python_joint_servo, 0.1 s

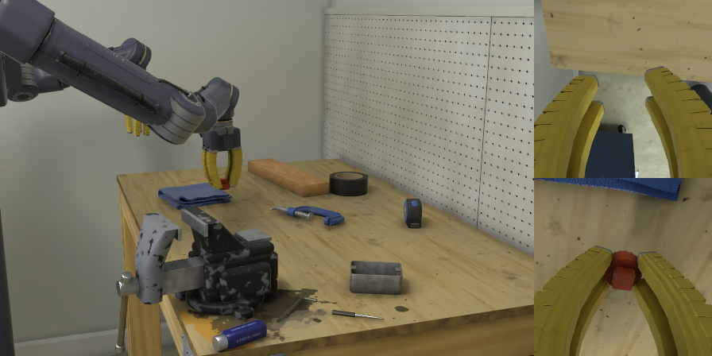R joints 56 2 -65 64 85 -111 0, 647 45 73, 3 2 -100, 100 -1 3, 22. L joints 35 50 -29 96 108 -133 74, 552 459 161, 0 0 -100, 1 -100 0, 43. Camera -116 -1592 531, 47 85 -24, 88 -48 -1
right.servo_j([0.980, 0.027, -1.140, 1.110, 1.487, -1.943, 0.001])
right.gripper.move(0.022)
left.servo_j([0.617, 0.881, -0.508, 1.683, 1.887, -2.315, 1.285])
left.gripper.move(0.043)

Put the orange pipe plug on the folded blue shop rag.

right.servo_j([0.980, -0.065, -1.163, 1.056, 1.449, -1.922, 0.038])
right.gripper.move(0.016)
left.servo_j([0.619, 0.881, -0.511, 1.683, 1.886, -2.317, 1.288])
left.gripper.move(0.042)
